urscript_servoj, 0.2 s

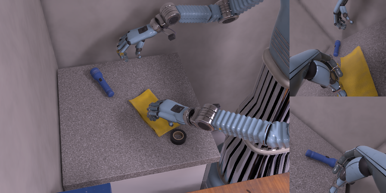R joints 22 31 -8 94 21 -62 18, 605 -261 979, 1 0 -100, 100 0 1, 39, tips 16 62 127, 25 117 127, 7 117 127, -11 117 123, -28 120 106. L joints 43 50 -63 89 77 -21 -16, 540 65 933, 5 -8 -100, -62 78 -9, 42, tips 16 -61 127, 25 -118 127, 7 -119 127, -11 -119 123, -27 -123 106. Torso joints 533. Camera 773 812 1935, -13 -65 -75, -98 20 0
servoj([0.3792, 0.5417, -0.1445, 1.6385, 0.3713, -1.0741, 0.3106]) # right
rq_move(164) # right
set_thumb([0.016, 0.062, 0.127]) # right
set_index([0.025, 0.117, 0.127]) # right
set_middle([0.007, 0.117, 0.127]) # right
set_ring([-0.011, 0.117, 0.123]) # right
set_little([-0.028, 0.120, 0.106]) # right
servoj([0.7479, 0.8789, -1.0929, 1.5552, 1.3369, -0.3666, -0.2722]) # left
rq_move(157) # left
set_thumb([0.016, -0.061, 0.127]) # left
set_index([0.025, -0.118, 0.127]) # left
set_middle([0.007, -0.119, 0.127]) # left
set_ring([-0.011, -0.119, 0.123]) # left
set_little([-0.027, -0.123, 0.106]) # left
set_torso([0.533])

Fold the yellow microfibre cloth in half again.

servoj([0.3793, 0.5416, -0.1456, 1.6370, 0.3708, -1.0739, 0.3095]) # right
rq_move(163) # right
set_ring([-0.011, 0.118, 0.123]) # right
servoj([0.7495, 0.8644, -1.0674, 1.4735, 1.7569, -0.4394, -0.7751]) # left
rq_move(155) # left
set_thumb([0.016, -0.060, 0.127]) # left
set_index([0.025, -0.119, 0.127]) # left
